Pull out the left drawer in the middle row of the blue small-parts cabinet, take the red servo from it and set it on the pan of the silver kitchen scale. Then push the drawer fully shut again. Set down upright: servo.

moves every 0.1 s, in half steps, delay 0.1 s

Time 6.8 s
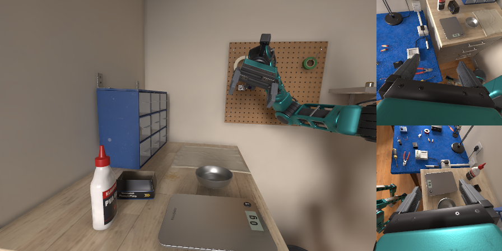C510 R539500367468564430406470516094e603514434 L593500267435567535550504586094e661511201

hold
R494502504500504500500
R485504511498510499500
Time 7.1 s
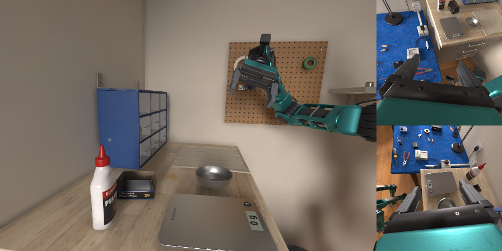C510 R538500367467563430406470516094e603514434 L593500267435567535550504586094e661511201

R473510519496516498500
R460514529494524498500
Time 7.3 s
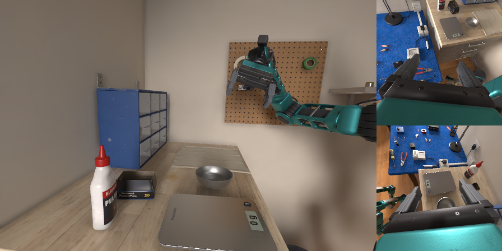C510 R536500368464563431407470521094e603514434 L593500267435567535550504586094e661511201

R451516536493530497500
R447518539493532497500
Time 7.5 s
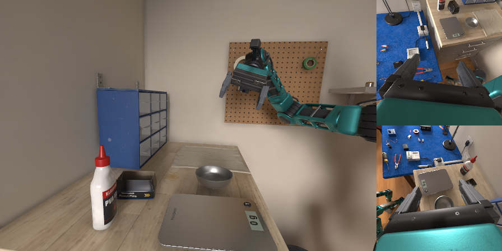C510 R531502372458562433409472531094e605514435 L593500267435567535550504586094e661511201

R447518541493534497500
R447518541494534498500
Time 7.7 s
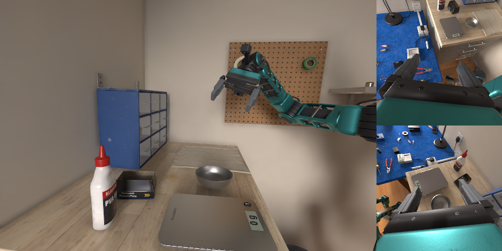C510 R525504376451560437413474543094e607513435 L593500267435567535550504586094e661511201

R447518541494534498500e504498502
R447518541493534497500e500496500
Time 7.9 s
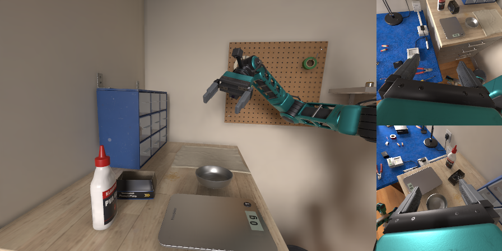C510 R519506381444560443420476555094e608513435 L593500267434567535550504586094e661511201

R447518541493534497500e502494501
R446520543493536497500e500490500
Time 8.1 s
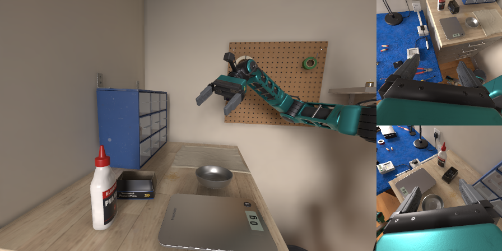C510 R513508386437559449427479565094e608512435 L593500267435567535550504586094e661511201

R446520543493534497500e492492499
R449518542494534498500
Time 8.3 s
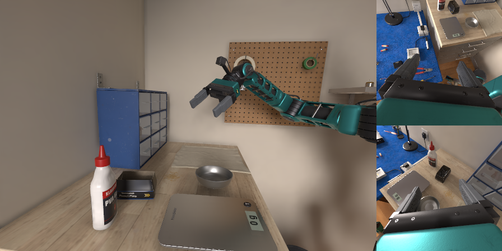C510 R507510391432558456437482575094e608511435 L593500267435567535550504586094e661511201

R449518542494534500500
R449520542493534497500
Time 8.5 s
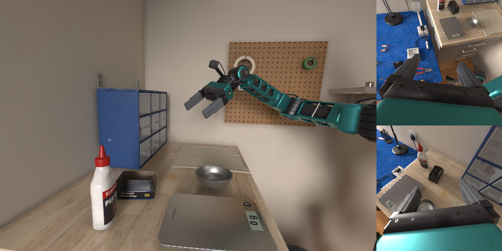C510 R501512395427558464447485583094e606510435 L593500267434567535550504586094e661510201

R448518544493534497500
R450518544494534498500
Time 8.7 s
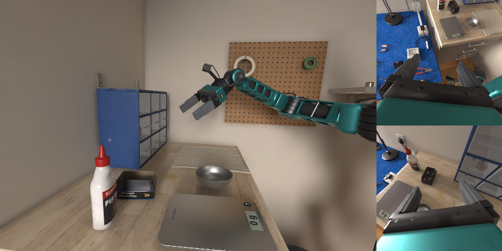C510 R495515400424558472458488590094e605509435 L593500267435567535550504586094e661510201

R450518544494534498500
R450518542493534497500e470498490
